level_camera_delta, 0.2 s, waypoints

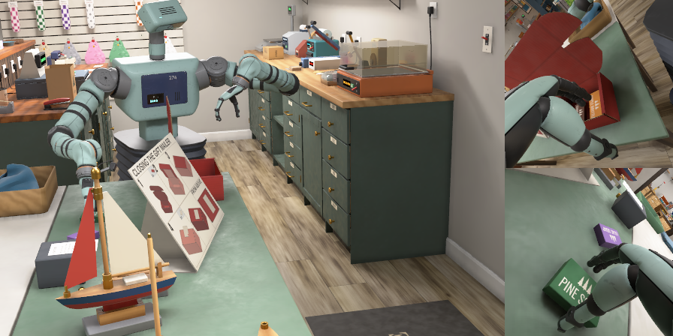R -517 645 1889, 0 100 0, 10 0 -99, 78, tips 12 -6 104, 18 84 106, 3 84 105. L -108 442 2356, 0 100 0, 83 0 56, 70, tips 13 2 105, 18 -80 106, 4 -80 105. Base. Camera 664, -1 26 96, 100 4 0

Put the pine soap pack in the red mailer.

R500504502500500500494t500505500i500495500m500495500 L500500500500500500501t500500500i500500500m500500500 B500499501
